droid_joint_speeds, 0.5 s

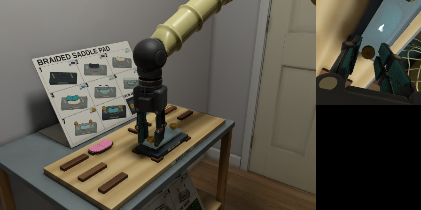R joints 115 53 45 126 88 62 154, 579 -249 75, 0 -1 -100, -100 -6 0, 36. Torso joints 653. Camera 262 397 460, 39 -84 -37, -91 -41 0

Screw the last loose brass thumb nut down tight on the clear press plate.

[0.02, 0.00, -0.03, 0.00, 0.00, -0.03, -1.85, 0.68, 0.001]
